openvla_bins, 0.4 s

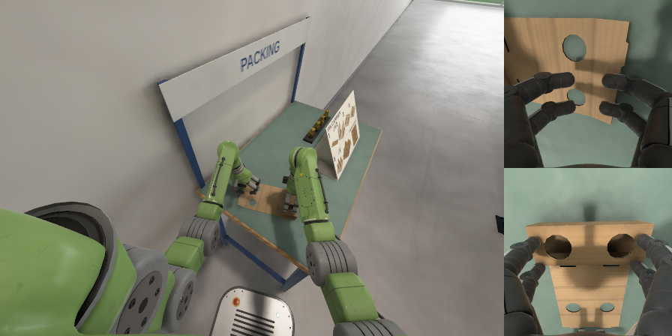R 176 132 789, 2 64 76, -26 74 -62, 112, tips 18 -64 147, 18 64 147, -18 65 146, -18 -65 146. L -16 107 839, 30 67 68, -92 0 40, 28, tips 18 22 130, 18 -22 130, -18 -22 130, -18 21 130. Base. Head 14 50. Camera 747, 0 -64 -77

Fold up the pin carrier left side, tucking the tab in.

128 128 128 128 128 128 226 128 128 128 128 128 128 128 127 128 128 129 128 113 132 139 133 114 140 57 128 128 128 128 128 128 128 128 128 128 128 128 128 128 128 128 128
